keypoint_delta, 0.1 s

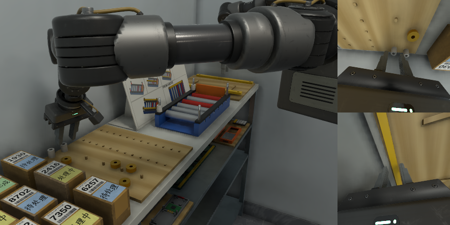R 282 367 1443, 3 100 6, -50 7 -86, 32. L -285 369 716, -31 91 27, -66 0 -75, 30. Camera 1247, 0 38 92, 100 0 0

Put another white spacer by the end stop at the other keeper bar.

R500500500 L493520505500499500500499500
